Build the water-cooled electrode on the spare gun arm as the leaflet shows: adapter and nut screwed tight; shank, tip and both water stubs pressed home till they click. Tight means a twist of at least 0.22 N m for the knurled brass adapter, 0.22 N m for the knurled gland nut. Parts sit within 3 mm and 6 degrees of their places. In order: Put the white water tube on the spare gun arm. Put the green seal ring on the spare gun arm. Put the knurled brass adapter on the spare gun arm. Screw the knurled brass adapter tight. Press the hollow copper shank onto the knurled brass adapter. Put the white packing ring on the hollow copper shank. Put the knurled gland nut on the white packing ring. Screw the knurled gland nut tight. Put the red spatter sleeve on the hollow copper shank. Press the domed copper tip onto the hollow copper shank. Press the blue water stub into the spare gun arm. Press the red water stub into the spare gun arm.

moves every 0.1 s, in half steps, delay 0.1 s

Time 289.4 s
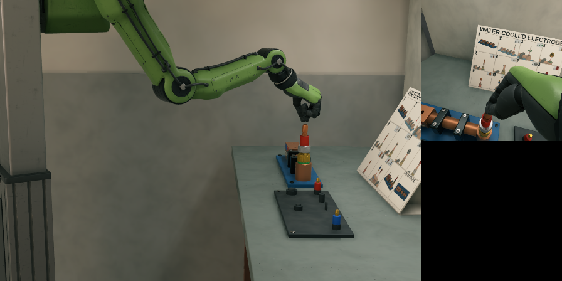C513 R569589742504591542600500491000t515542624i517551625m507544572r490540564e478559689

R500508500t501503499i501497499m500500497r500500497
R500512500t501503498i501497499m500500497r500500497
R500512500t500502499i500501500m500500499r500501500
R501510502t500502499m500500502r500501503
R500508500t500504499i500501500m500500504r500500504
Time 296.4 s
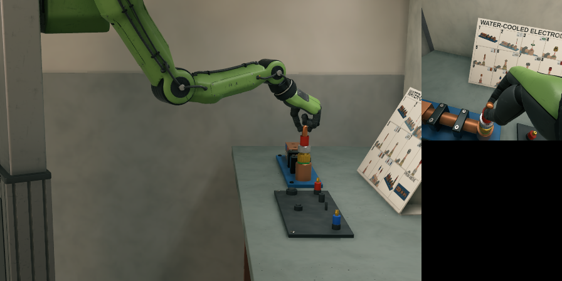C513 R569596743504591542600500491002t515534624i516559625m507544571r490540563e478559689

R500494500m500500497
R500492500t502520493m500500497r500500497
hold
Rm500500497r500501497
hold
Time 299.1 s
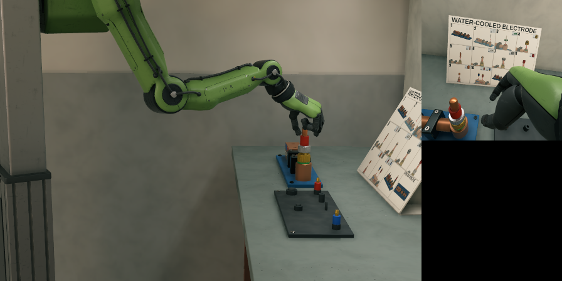C513 R568596721511591541597500475019t515523625i515571625m506543574r490540566e474563676

R500526397500524500500
R500524397500526500500
R502524396500526500500
R502524396498524501500
R502526396498524501500
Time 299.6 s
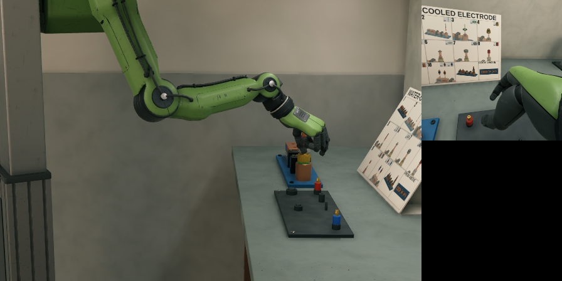C513 R568603694520590538588500453019t515523625i515571625m506543574r490540566e469564657

R500524397500526500500
R500524397500526500500
R502524396500524500500
R502522396500524500500
R502522396500526500500
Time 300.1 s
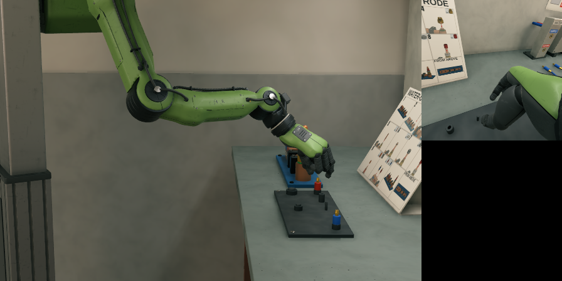C513 R568609669527590533577500436019t515523625i515571625m506543574r490540566e467560641

R502522396500526500500
R500522402498526501500
R500520408498524501500
R502518420500520500500
R501514438500516500500
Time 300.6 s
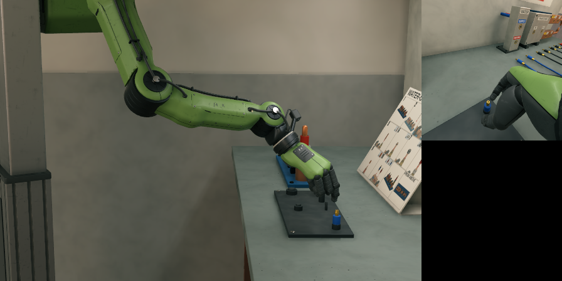C513 R568616640534591525558500418019t515523625i515571625m506543574r490540566e467554630

R500506461500512500500
R501500482
hold
R500498500
hold
hold
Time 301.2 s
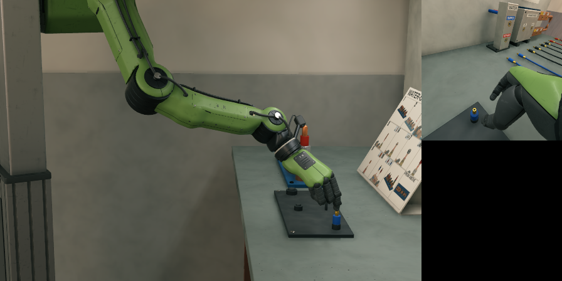C513 R568618633536590522552500415019t515523625i515571625m506543574r490540566e468553628

R500498500
hold
R501498502
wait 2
R500500500
R503500501500498500500
R515506513500494500500
R527514525500488500500
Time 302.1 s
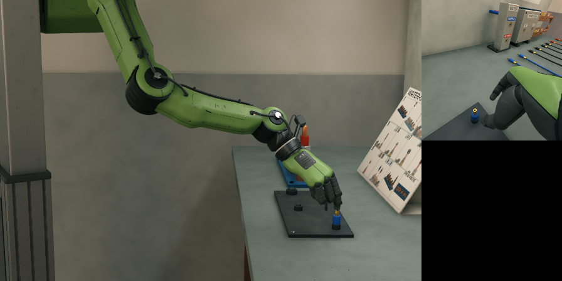C513 R569618633536591522553500415019t515523625i515571625m506543574r490540566e468553628

R528528527500486500500
R519540518500486500500t500505500i500497500
R510540507500488500500t500506500i500496500
R503530501500492500500i500496500
R500514500t500505500i500496500
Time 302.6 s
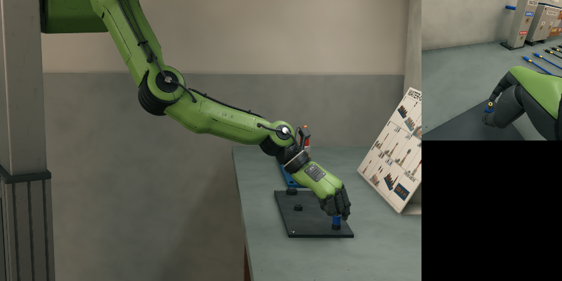C513 R574626638533591526563500422014t515527625i515569625m506543574r490540566e474555637

Rt500504500i500496500
R500498500t500504500i500496500
Rt500505500i500495500
Rt499505500i500495500
Rt499503500i500495500
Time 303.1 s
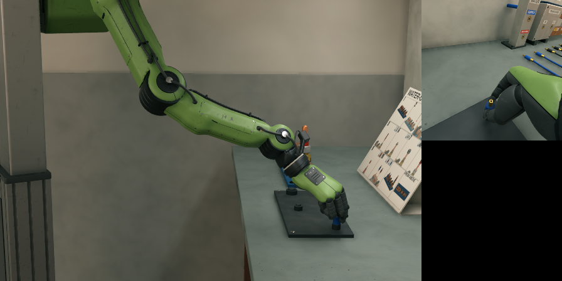C513 R574627638533591527563500422005t516533625i515563626m506543574r490540566e474555638

Rt500506498i501494498m500500499r500500499
Rt501512496i502489496m500500497r500500497
R500494500t502518493i503484494
R500486500500502500500m500500497r500500497
R500478500500504500500t502518494i503483494m500500497r500500497
R496474502500506500500i502483494m500500497
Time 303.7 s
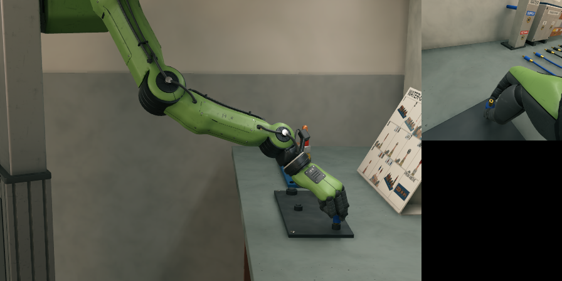C513 R574626638533591527563500422003t515535624i516562625m506543572r490540563e474555637

R493464508500506500500t502517494m500500497r500500497
R485458520
R466460542500494500500m500500497r500501497
R449468562500486500500
R441470573500480500500
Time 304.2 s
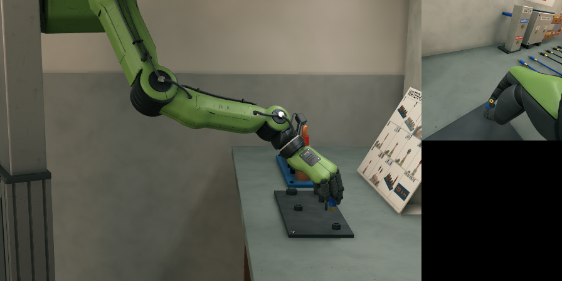C513 R570616642534591526561500421003t516535624i515561625m506544568r490541559e469555632

R440472577500478500500m500500497r500501498
R440474577500476500500
R443476574500476500500
R450480564500478500500m500501499r500501499
R459484551500484500500
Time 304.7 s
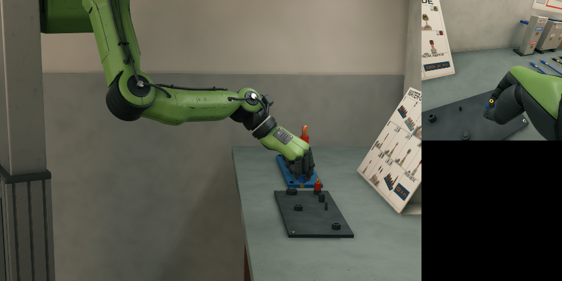C513 R555608662528591532576499434003t516535624i515561625m507544564r490542556e457556628

R475492533501490502500
hold
hold
hold
hold
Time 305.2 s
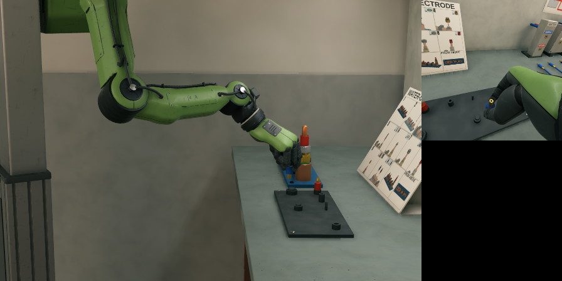C513 R549606669525591534580500441003t516535624i515561625m507544563r490543555e453558629

hold
B504500504
B514500518
R503500503500500500500 B528501536
B539502552
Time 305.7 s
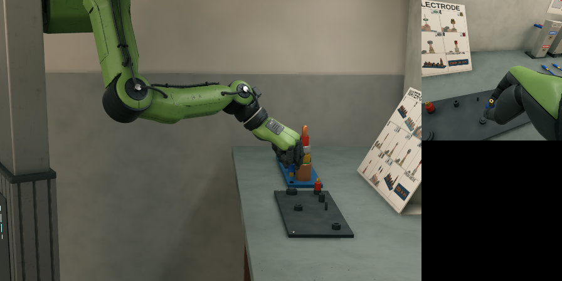C513 R553605675524590535582500443003t516535624i515561625m507544563r490543555e457558631

B547503560
R504504509 B549503562
R497500503 B545502556
B535502544
B522501528
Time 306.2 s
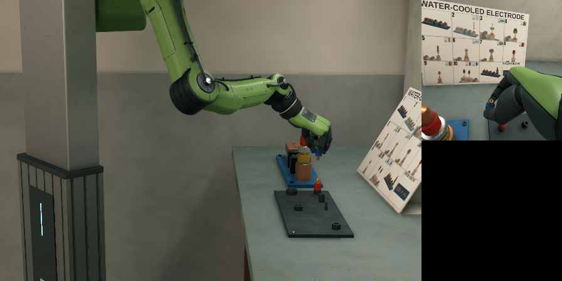C513 R577606723516591539593500462003t516535624i515561625m507544563r490543555e490558657

hold
R496496491
R496496491
hold
hold
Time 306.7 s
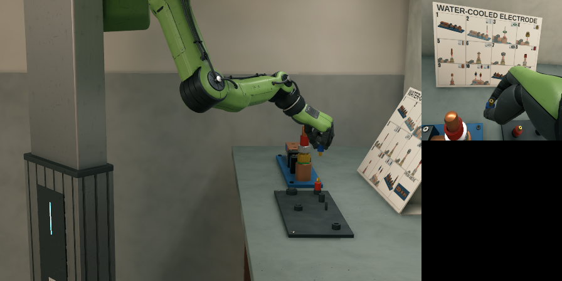C513 R578606728515591540594500465003t516535624i515561625m507544563r490543555e497558664

R501476513500504500500
R497448519500506500500
R493428529498506501500
R492422545
R492438569500492500500
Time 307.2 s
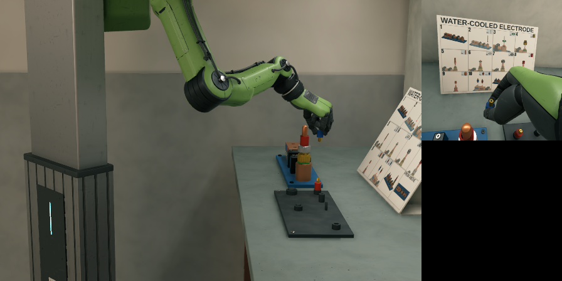C513 R578594734516591539592500462003t516535624i515561625m507544563r490543555e499558666

R492462589500480500500
R490482599500472500500
R486494601500470500500
R486500601500470500500
R487500602500470500500
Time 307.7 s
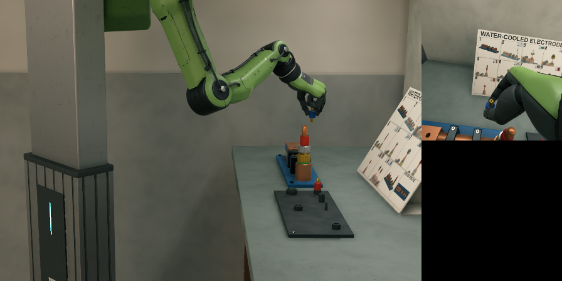C513 R576587755509591541598500479003t516535624i515561625m507544563r490543555e500564686

R488500604500472500500
R488502604502472499500
R486510601502474499500
R488520595500476500500
R490546581500480500500
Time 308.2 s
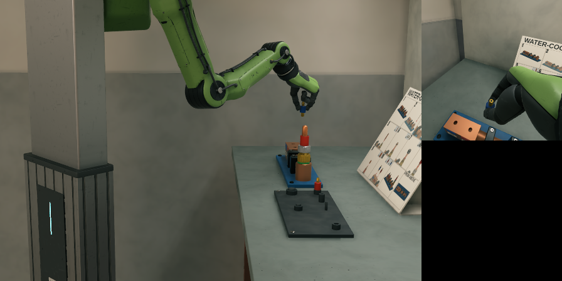C513 R572588785497591542600500508003t516535624i515561625m507544563r490543555e499566710

R491570563502484499500
R492582541502490499500
R495580524500494500500
R498568514500496500500
R500550509
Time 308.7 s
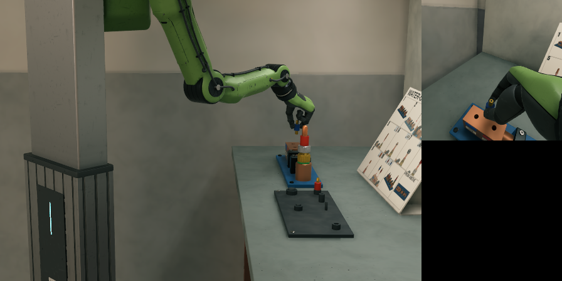C513 R570607799491591541598501520003t516535624i515561625m507544563r490543555e497564722

R500526504
hold
hold
hold
hold
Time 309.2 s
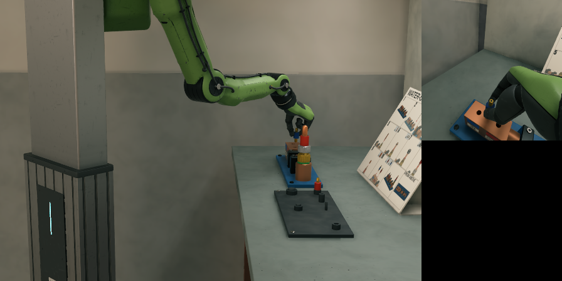C513 R570612800491591541598500520003t516535624i515561625m507544563r490543555e497564723

hold
hold
R502500499
hold
R500500500
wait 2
R495502513501496497500
R489504525502492495500
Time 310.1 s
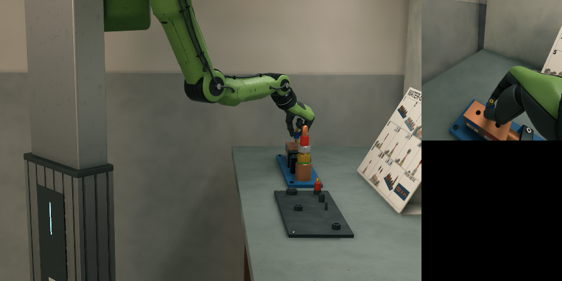C513 R571612800491591541598500520003t516535624i515561625m507544563r490543555e498564723

R490502526500492496500
R492502521499494498500
R497506512
R500510504
R500510500
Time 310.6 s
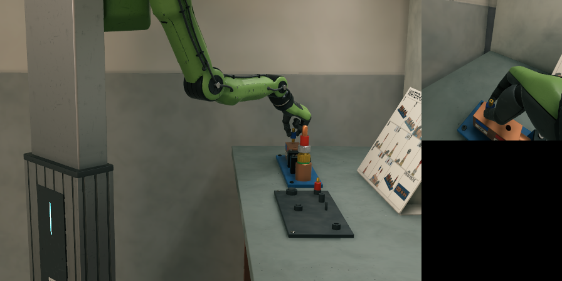C513 R569613805491591541597498526003t516535624i515561625m507544563r490543555e497563726

R498508501
R498508501
R500510500
R500508500
hold
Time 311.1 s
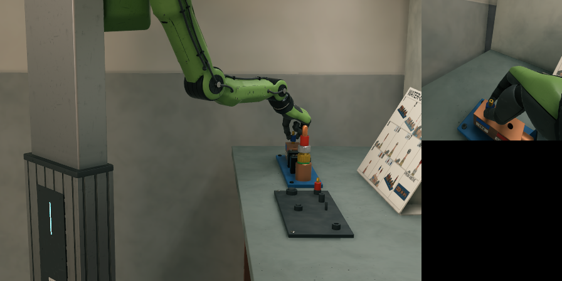C513 R569616805491591541597498526003t516535624i515562625m507544563r490543555e497562727

hold
hold
R500502500t502525490i505475490r500500501
R500506500t503529487i506471487
R500512500i506471486
R499514498t503530486i506471486
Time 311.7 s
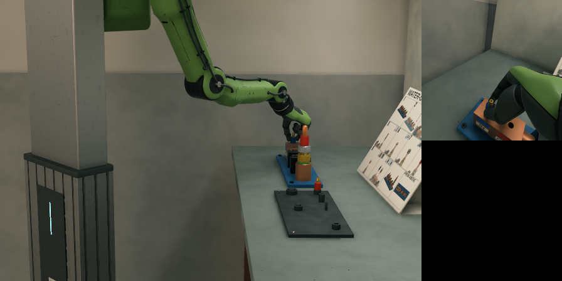C513 R569617805491591541597498526003t516535624i515561625m507544563r490543556e498562727

R499516498r500500499
R499522498
R499526498
R499530498
hold
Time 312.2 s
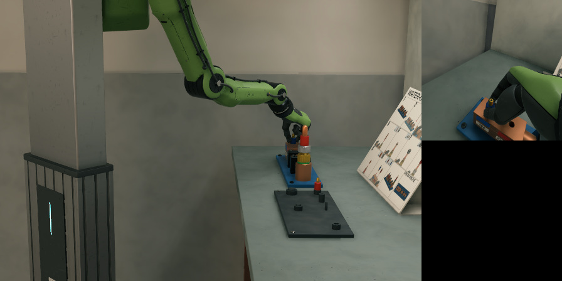C513 R569618805493590542597496525002t516535624i516561625m507544563r490543555e498562728

hold
R499518498
R499508498
R499500498
R497492499
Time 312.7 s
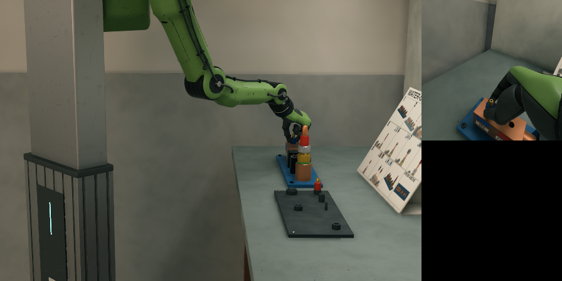C513 R569618805492591542597497526002t516535624i516561625m507544563r490543555e498562727

R497492499
R499492498
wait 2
R499496498t502516495i503485495
R499500498t500501500i500500501
Rt500499500i500502500
